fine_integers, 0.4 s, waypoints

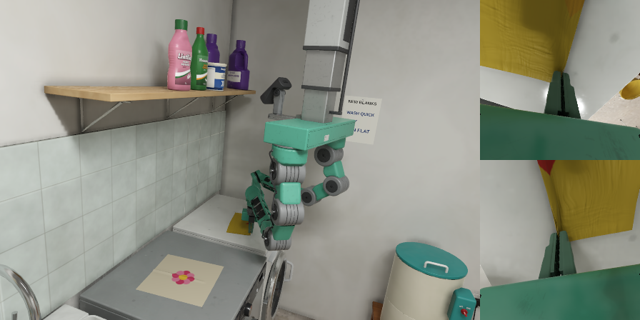R 420 -244 9, -8 15 -99, 87 49 0, 3. L 303 -35 7, 4 -7 -100, -87 -49 0, 2. Base. Camera -526 1345 841, 55 -80 -25, -81 -58 8
42035,-24401,889,-15150,-25787,-1302,305,30255,-3475,657,26718,-15687,1169,187,0,0,0

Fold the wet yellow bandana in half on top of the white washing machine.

41265,-24921,241,-15142,-25789,-1296,1723,29426,-3839,69,26711,-15684,1173,1801,-5,14,2
